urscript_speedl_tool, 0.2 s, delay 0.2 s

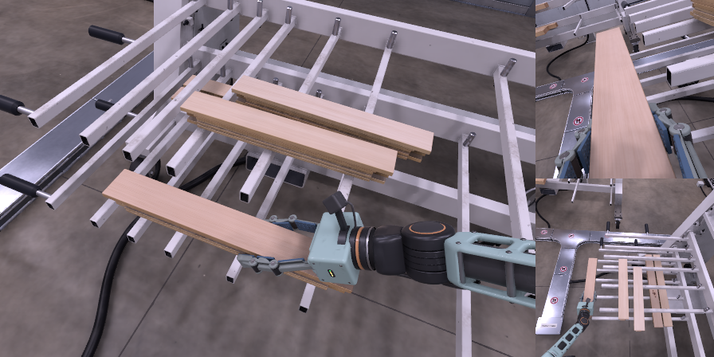R 21 535 317, -80 51 31, 36 0 93, 66. Camera 744, 5 75 66, 100 -7 0

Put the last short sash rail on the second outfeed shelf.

speedl(in_tool([0.122, 0.128, -0.130, 0.02, 0.02, -0.01]), a=5)
rq_move(151)
